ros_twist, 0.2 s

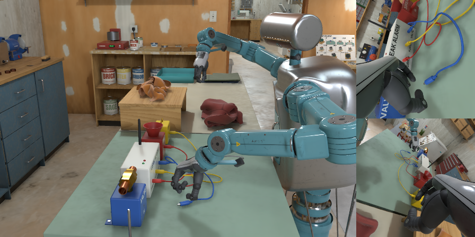R 481 -228 222, 0 0 -100, 21 98 0, 12, tips 17 27 106, 18 66 108, 6 43 74. L 434 439 38, 21 27 -94, -79 62 0, 13, tips 17 -27 107, 17 -67 107, 6 -43 75. Camera 262 1313 570, 20 -93 -32, -98 -21 0

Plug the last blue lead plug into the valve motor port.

right_twist: {linear: {x: 0.000, y: 0.000, z: 0.000}, angular: {x: 0.00, y: 0.00, z: 0.00}}
right_gripper: {position: 0.013}
right_thumb: {thumb_x: 0.000, thumb_y: 0.000, thumb_z: 0.000}
right_index: {index_x: 0.000, index_y: 0.000, index_z: 0.000}
right_middle: {middle_x: 0.000, middle_y: 0.000, middle_z: 0.000}
left_twist: {linear: {x: 0.004, y: -0.008, z: 0.000}, angular: {x: 0.00, y: 0.00, z: -0.66}}
left_gripper: {position: 0.013}
left_thumb: {thumb_x: 0.000, thumb_y: 0.000, thumb_z: 0.000}
left_index: {index_x: 0.000, index_y: 0.000, index_z: 0.000}
left_middle: {middle_x: 0.000, middle_y: 0.000, middle_z: 0.000}
